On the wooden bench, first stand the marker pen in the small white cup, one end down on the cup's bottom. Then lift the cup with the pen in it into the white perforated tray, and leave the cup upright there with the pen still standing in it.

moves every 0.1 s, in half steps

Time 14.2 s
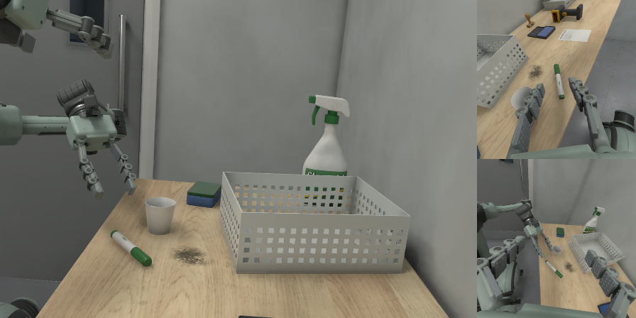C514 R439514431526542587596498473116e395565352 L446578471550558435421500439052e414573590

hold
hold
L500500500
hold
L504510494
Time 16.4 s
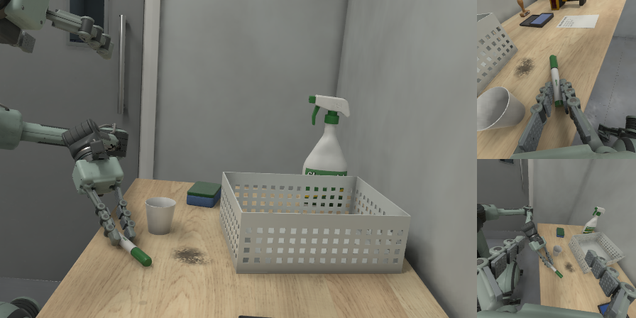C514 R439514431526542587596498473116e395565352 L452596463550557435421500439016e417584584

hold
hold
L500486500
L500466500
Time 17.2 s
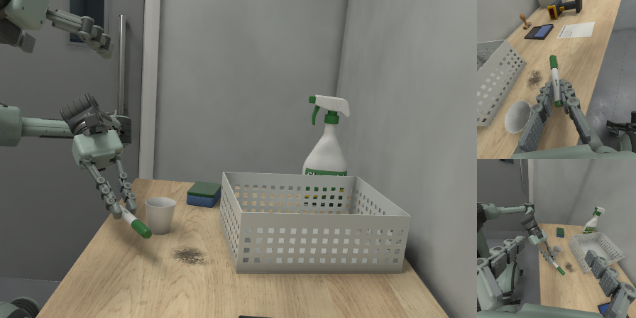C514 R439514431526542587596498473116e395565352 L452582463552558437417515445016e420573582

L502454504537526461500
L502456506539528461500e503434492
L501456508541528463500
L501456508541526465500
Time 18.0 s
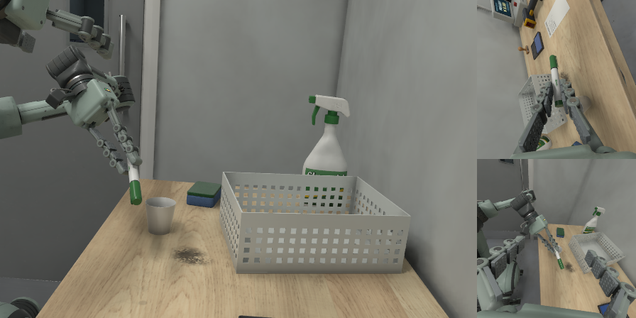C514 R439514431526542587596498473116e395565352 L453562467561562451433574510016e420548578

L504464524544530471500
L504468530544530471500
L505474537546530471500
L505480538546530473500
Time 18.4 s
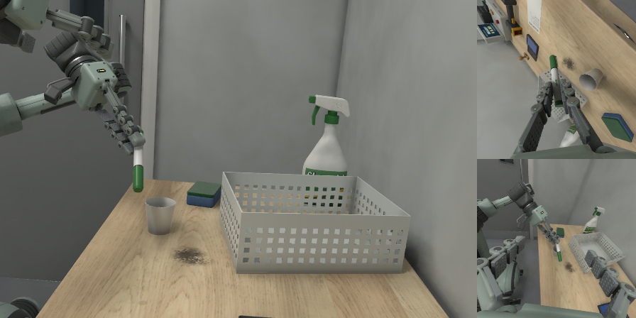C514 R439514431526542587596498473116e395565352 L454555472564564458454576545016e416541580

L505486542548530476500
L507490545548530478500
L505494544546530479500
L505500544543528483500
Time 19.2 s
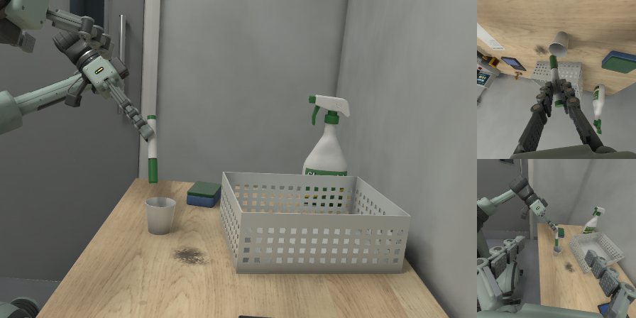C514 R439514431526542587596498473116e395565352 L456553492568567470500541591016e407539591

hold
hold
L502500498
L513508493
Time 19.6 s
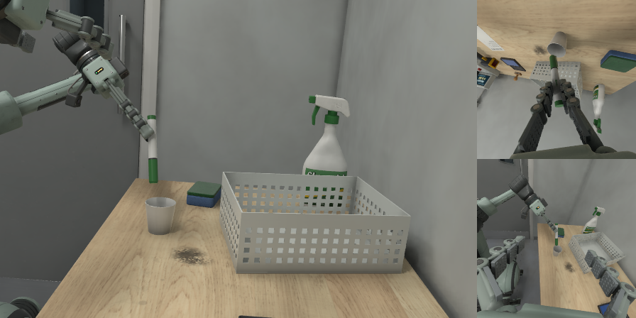C514 R439514431526542587596498473116e395565352 L456554492568567471500540592016e407539591

L523520490
L523534490
L519542491
L508548495
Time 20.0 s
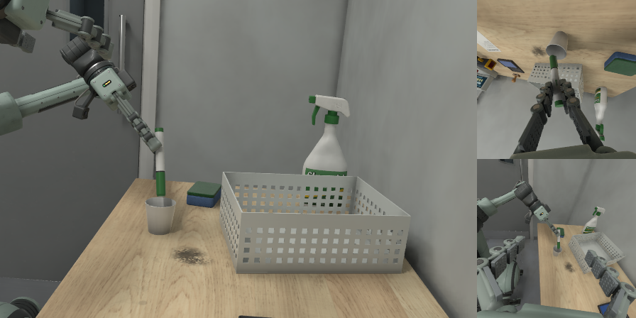C514 R439514431526542587596498473116e395565352 L461560490568567471500540592016e410542589

L502550498
L500548500
L500540500
L500534500
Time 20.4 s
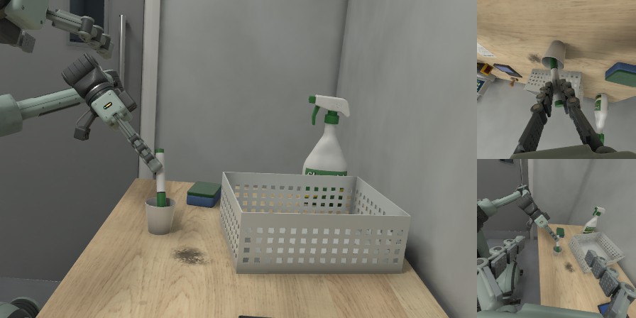C514 R439514431526542587596498473116e395565352 L461571490568567471500540592016e411547591

L500528500
L498520500
L500514500
L500508500
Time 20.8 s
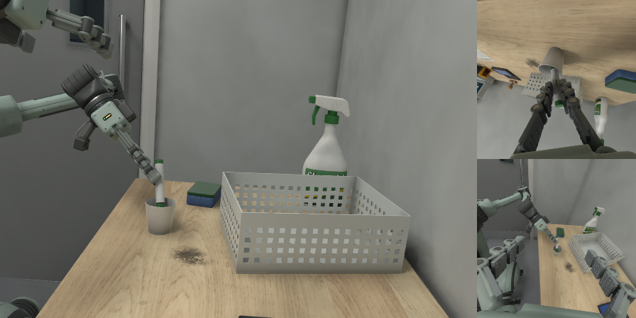C514 R439514431526542587596498473116e395565352 L461575490568567471500540592016e411550591

hold
L500500500
hold
L500500500500500500526
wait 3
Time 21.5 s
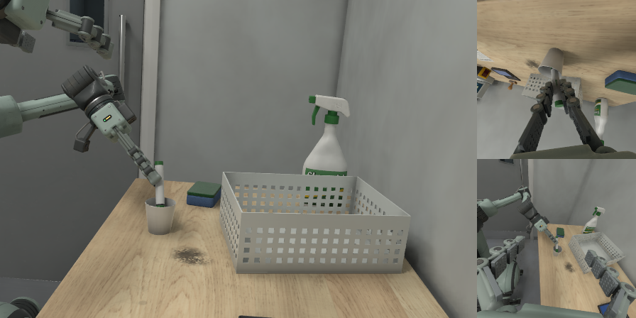C514 R439514431526542587596498473116e395565352 L461576490568567471500540592016e411550591

hold
hold
hold
hold
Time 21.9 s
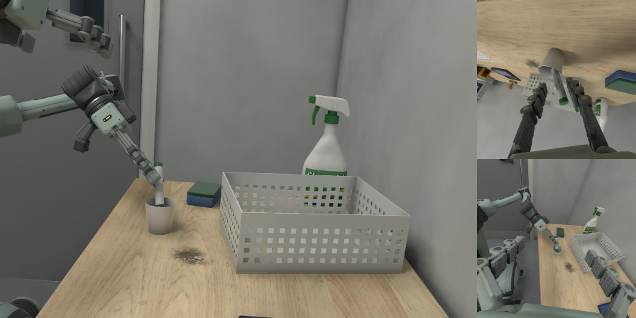C514 R439514431526542587596498473116e395565352 L461576490568567471500540592042e411550591

L498498502
L485484507
L469470514498498502538
L461464517483488507500e474482520
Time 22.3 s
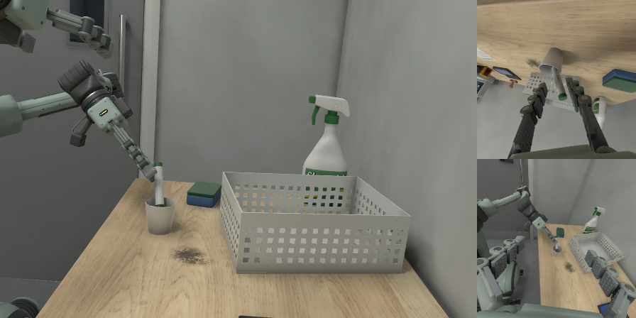C514 R439514431526542587596498473116e395565352 L458572491568567471499541591042e409548592

L465466515467476512500
L473476512452464520500
L483486509442458526500
L487494507438456529500
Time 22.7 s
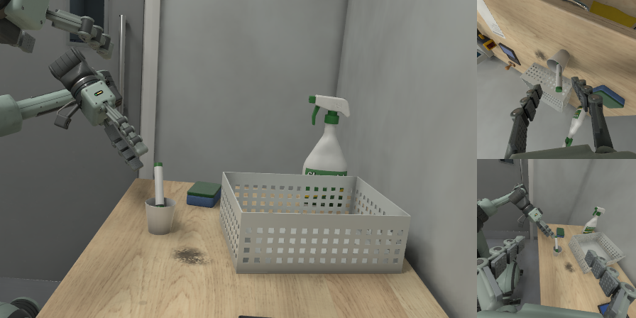C514 R439514431526542587596498473116e395565352 L451567494567565465471567569070e404549598

L487500509437454531500
L491504509437454533500
L493510510437456535500e472528528
L497516508439458537500e470524528
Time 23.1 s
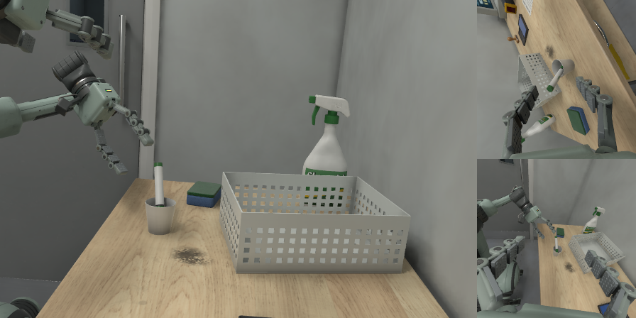C514 R439514431526542587596498473116e395565352 L449568496565563457437576516080e399555603

L500516506441458538500
L502516506441458540500
L504516504441458542500
L504518504443460544500
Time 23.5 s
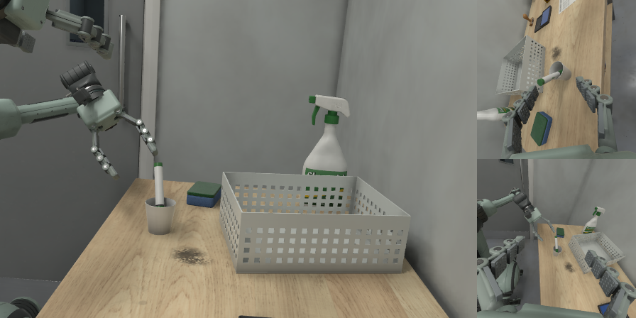C514 R439514431526542587596498473116e395565352 L449571497561560449421548462080e394561607

L504518504445460544500
L504520504451464540500
L504520504461472533500
L502512502476486520500
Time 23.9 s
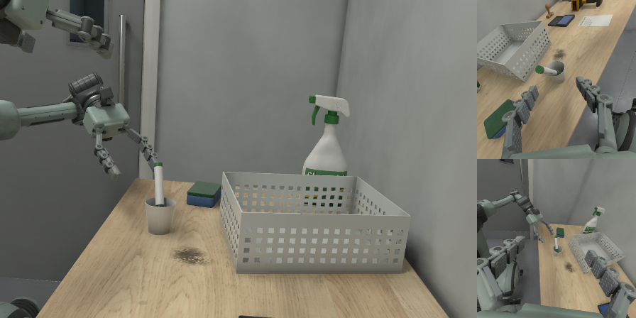C514 R439514431526542587596498473116e395565352 L450576498558558442428504431080e389567610

hold
L500500500
hold
L502502498
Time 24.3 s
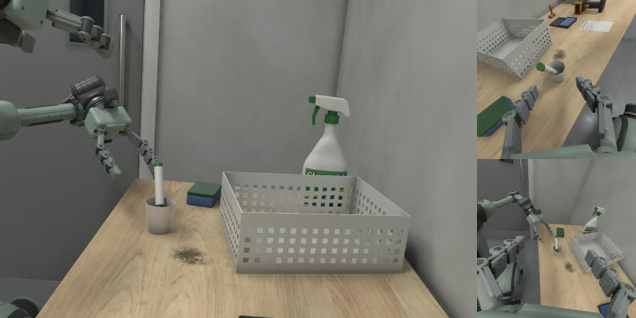C514 R439514431526542587596498473116e395565352 L450576498557557441429500430080e388567611

L511512489
L522522478502498500500
L532530470
L537536465e542508471
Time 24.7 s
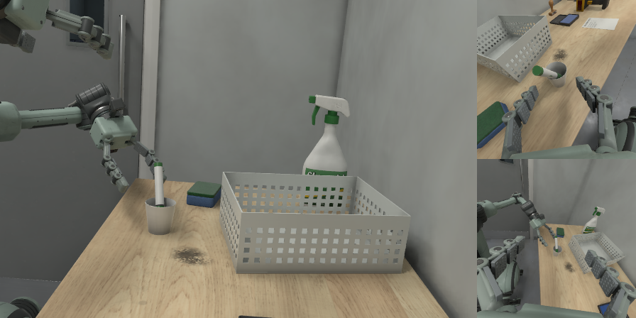C514 R439514431526542587596498473116e395565352 L456581493557558442429500430080e394569607

L537538461
L535536463
L533534466
L528528472
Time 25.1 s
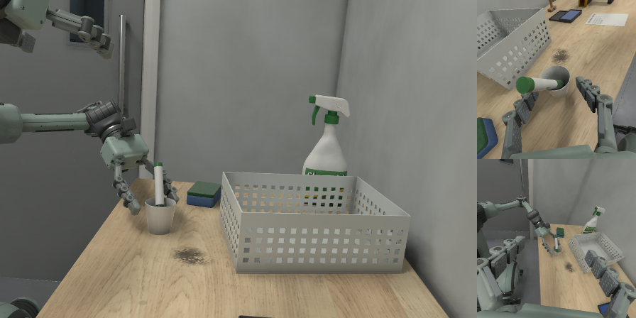C514 R439514431526542587596498473116e395565352 L464589485557558442429500430080e403572600

L520520479
L515514487
L507508492
hold
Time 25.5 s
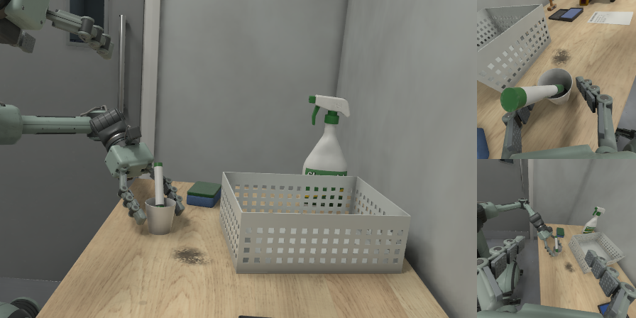C514 R439514431526542587596498473116e395565352 L466592482558558442429500430080e407575597

hold
hold
L502500500500500500468
hold
L500500500
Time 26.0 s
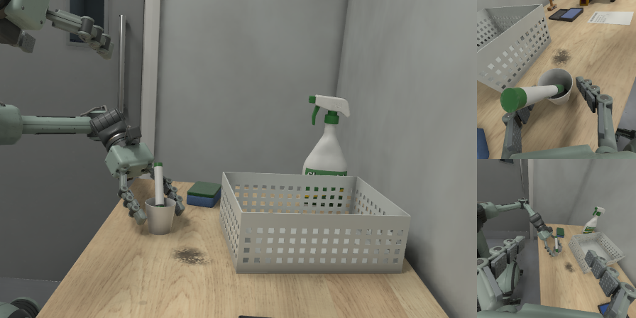C514 R439514431526542587596498473116e395565352 L466592482558558442429500429080e407575597

hold
hold
hold
hold
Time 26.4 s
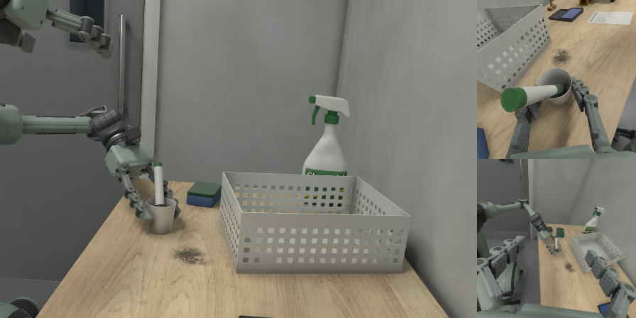C514 R439514431526542587596498473116e395565352 L466592482558558442429500429053e407575597

hold
L500498500
L500482500
L500462500
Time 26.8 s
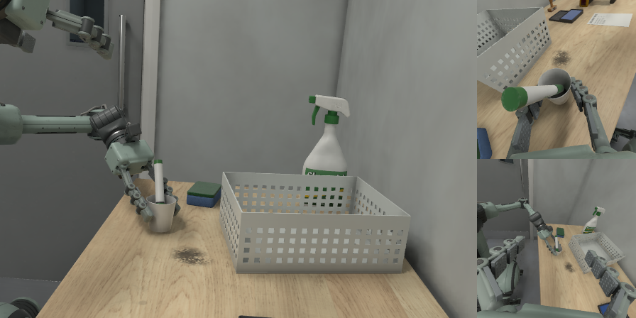C514 R439514431526542587596498473116e395565352 L466589482558558442429500429052e407574597

L502438500500498498500
L506422500
Re500502500 L512410499500492500500e519450481
L522404498500488500500e524444474
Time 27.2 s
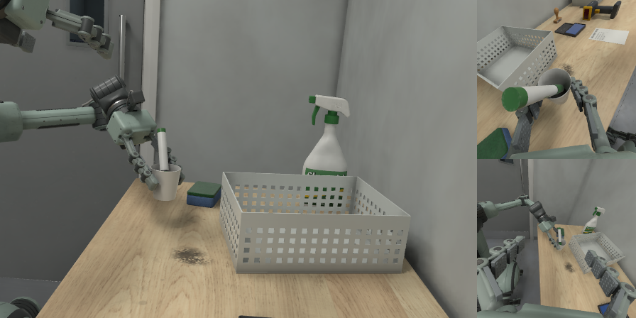C514 R439514431526542587596498473116e395565352 L468574483560558444431500427052e410566595

L538408497500484500500e529448464
L556420496500482500500e531456458
L575436494498482498500e532462452
L587454493498482498500
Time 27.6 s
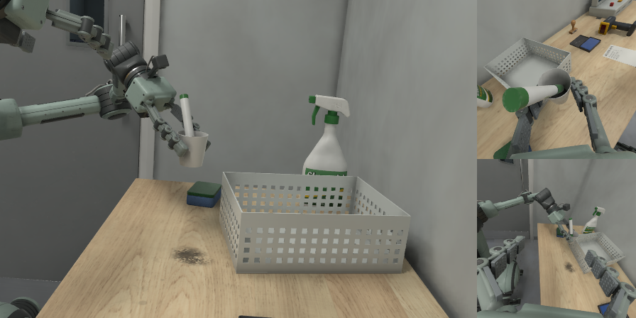C514 R439514431526542587596498473116e396565352 L482555481566558453442500418052e417555585

L595474493500482498500
L599488493500482498500
L601496494498482498500
L603500494498482498500
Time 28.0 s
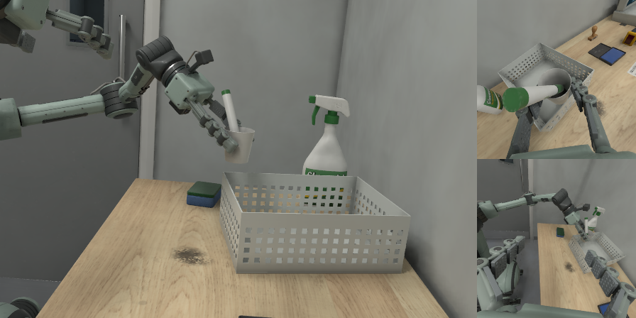C514 R439514431526542587596498473116e396565352 L504552480572558462453499412052e424552574

L603504494500482496500
L601508494500482496500
L601508494500482496500
L601510494500482498500
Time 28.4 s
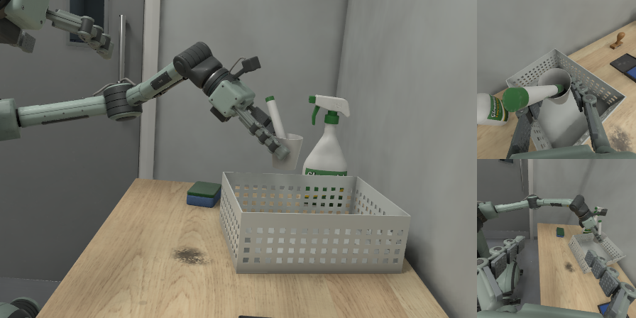C514 R439514431526542587596498473116e396565352 L526553478576558472466500406052e430551559

L593512493500486498500
L585514494500490496500
L566512497500494496500
L546510498
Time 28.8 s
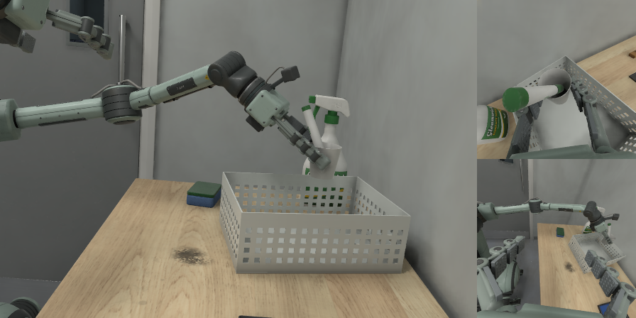C514 R439514431526542587596498473116e396565352 L543556477578558477472500404052e433550543

L524504498
L508502501
hold
hold
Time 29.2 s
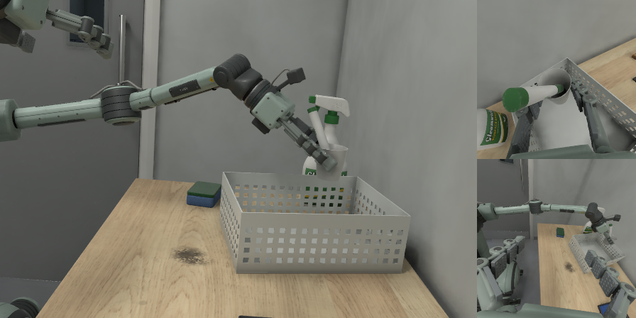C514 R439514431526542587596498473116e396565352 L545556477579557477472500404052e433550540

L506516498
L510534497
L512548495
L512554495498498500500
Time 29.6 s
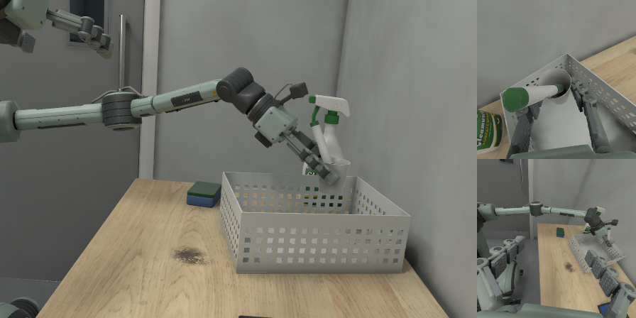C514 R439514431526542587596498473116e396565352 L547564476579557477472500404052e434553539

L512560495
L510566495
L508566497
L508564499
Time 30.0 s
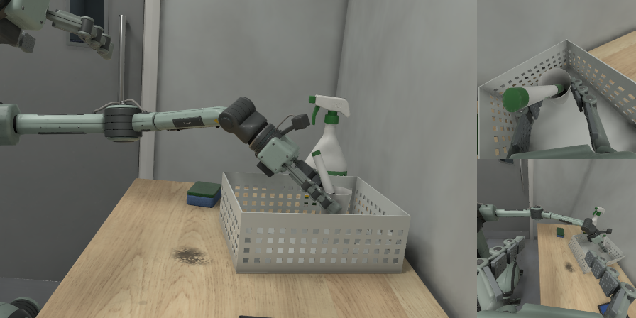C514 R439514431526542587596498473116e396565352 L549578475579557477473500404052e434561540

L506556498
L502548498
L500540500
L500532500
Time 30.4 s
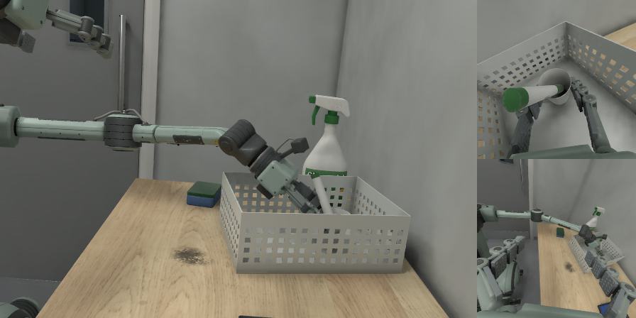C514 R439514431526542587596498473116e396565352 L550589475579557477473499404052e435566540

L500522500
L500512500
L500506500
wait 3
L500502500500500500528
hold
hold
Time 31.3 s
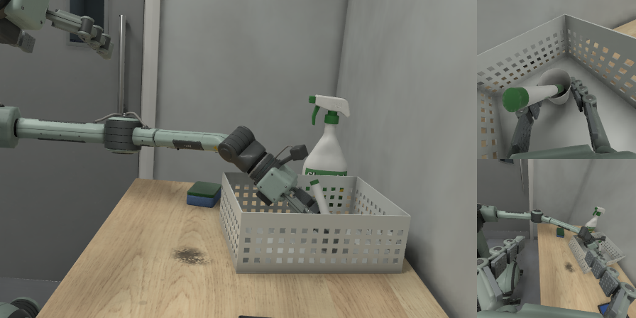C514 R439514431526542587596498473116e396565352 L550591475579557477473500404052e435568541

hold
hold
hold
hold
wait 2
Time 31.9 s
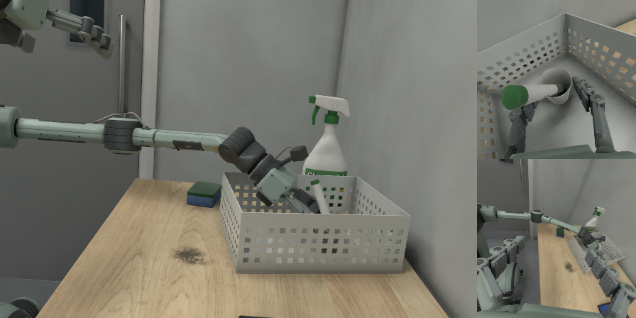C514 R439514431526542587596498473116e396565352 L550592475579557477473500404074e435568541

hold
hold
hold
L498498500
L486488505
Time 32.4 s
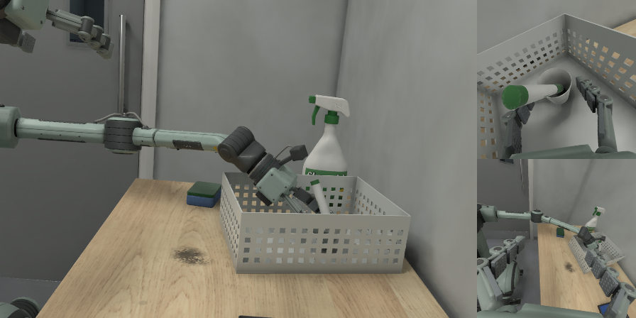C514 R439514431526542587596498473116e396565352 L550591475579557477473500404080e435568541

L469478510
L455466515
L442458518e492476558
L434450519
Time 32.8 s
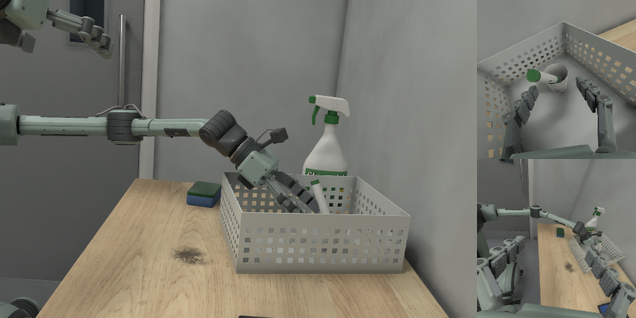C514 R439514431526542587596498473116e396565352 L538583479579556477473500404080e433565552

L428444521
L430438521
L434434519
L445434516
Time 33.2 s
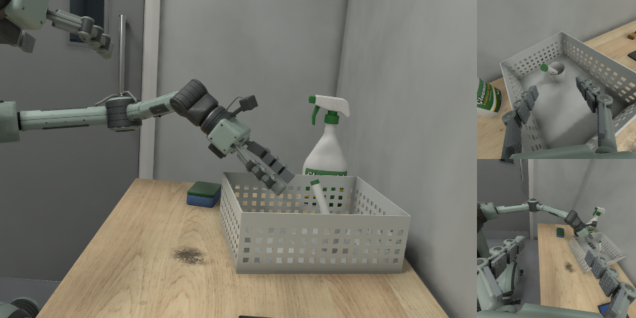C514 R439514431526541587596498473116e396565352 L523569483580556477473500404080e429559564

L455438513
L465446509
L477458508
L488478503
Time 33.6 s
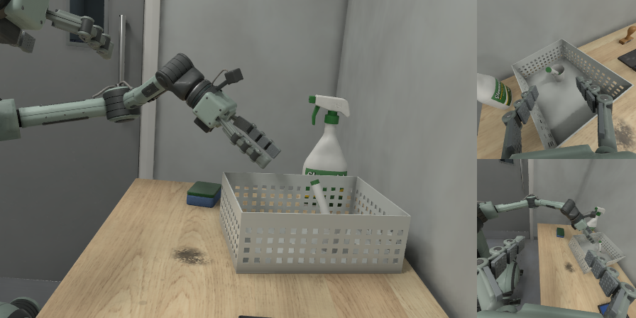C514 R439514431526542587596498473116e396565352 L517559485579557477473500404080e427554567

hold
hold
hold
hold
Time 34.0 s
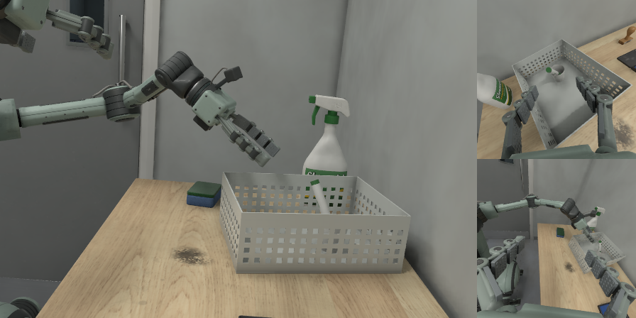C514 R439514431526542587596498473116e396565352 L516558485579557477473500404080e427553567

hold
hold
hold
hold
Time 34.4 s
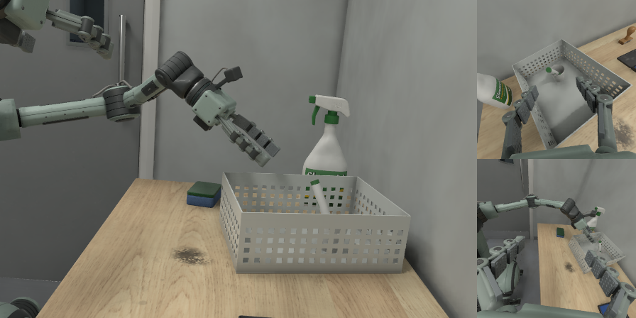C514 R439514431526542587596498473116e396565352 L516558485579557477473500404080e427553567

done
